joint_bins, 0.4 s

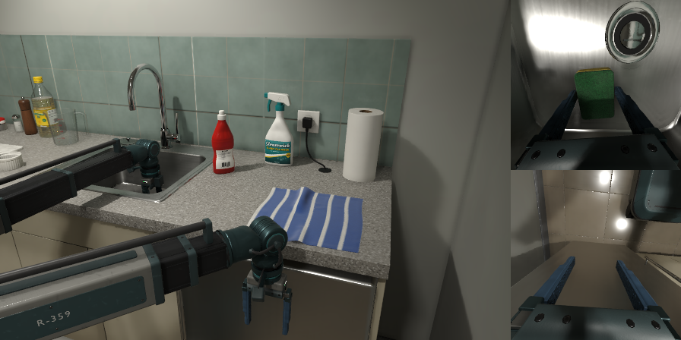R joints 42 46 45 0 -90 -42, 416 -498 764, 0 0 -100, 0 100 0, 80. L joints -7 166 202 0 -90 -76, 814 69 764, 1 0 -100, 99 11 0, 72. Torso joints 514. Camera -204 -693 1415, 87 31 -38, 33 -94 0

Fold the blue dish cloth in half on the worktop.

128 128 128 128 128 128 255 128 128 128 128 128 128 231 158
